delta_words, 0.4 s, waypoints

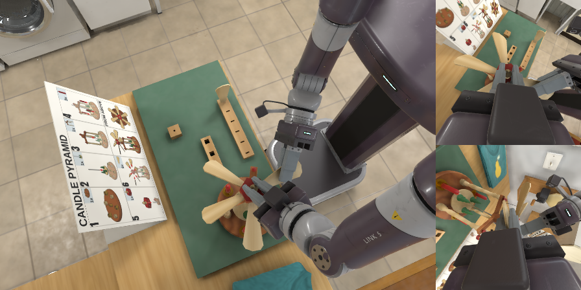R 126 667 170, -24 46 -86, 27 -82 -51, 7. L 53 634 136, -50 64 58, 75 -1 66, 16. Camera 932, -4 94 35, 100 4 0

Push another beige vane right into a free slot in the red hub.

R up 2 away 3 tipaway 0 open 13 L right 1 down 1 away 1 ccw 1 open 18
